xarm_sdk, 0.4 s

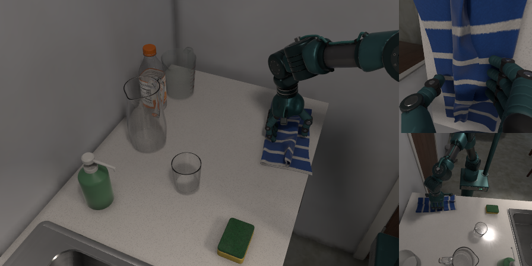R 470 -271 28, -20 -3 -98, 97 14 -20, 72, tips 0 -46 145, 35 44 146, 12 44 146, -12 45 146, -35 45 146. Camera 393 620 818, 29 -67 -69, -92 -40 0
arm.set_servo_cartesian([470.3, -270.9, 28.2, -168.6, 0.0, 98.0])
arm.set_gripper_position(486)
arm.move_thumb(0.0, -45.8, 144.9)
arm.move_index(34.5, 44.3, 146.2)
arm.move_middle(11.5, 44.3, 146.3)
arm.move_ring(-11.5, 44.6, 146.3)
arm.move_little(-34.5, 45.2, 146.3)

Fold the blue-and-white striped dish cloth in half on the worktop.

arm.set_servo_cartesian([406.1, -265.8, 25.6, -167.9, 0.0, 93.6])
arm.set_gripper_position(489)
arm.move_thumb(0.0, -46.7, 144.2)
arm.move_index(34.5, 45.1, 147.2)
arm.move_middle(11.5, 45.2, 147.3)
arm.move_ring(-11.5, 44.7, 146.3)
arm.move_little(-34.5, 45.3, 146.5)
